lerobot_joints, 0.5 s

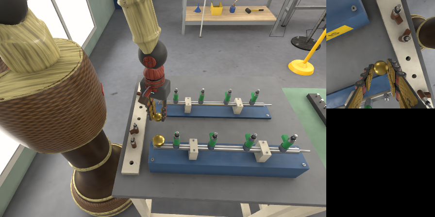R joints 29 15 50 102 0 12 -78, 392 -203 71, 0 0 -100, -75 66 -1, 34. Torso joints 418. Base. Camera 286 -631 631, 19 62 -76, 95 -32 -2
{"j1.pos": 29.4, "j2.pos": 14.6, "j3.pos": 50.1, "j4.pos": 102.4, "j5.pos": -0.3, "j6.pos": 12.3, "j7.pos": -78.0, "grip.pos": 26, "t1.pos": 418.3, "forward.pos": 0.0, "left.pos": 0.0, "turn_left.pos": 0.0}

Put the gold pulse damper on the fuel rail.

{"j1.pos": 23.5, "j2.pos": 10.3, "j3.pos": 46.9, "j4.pos": 104.8, "j5.pos": -0.1, "j6.pos": 18.0, "j7.pos": -120.7, "grip.pos": 0, "t1.pos": 418.3, "forward.pos": 0.1, "left.pos": -0.1, "turn_left.pos": 0.0}
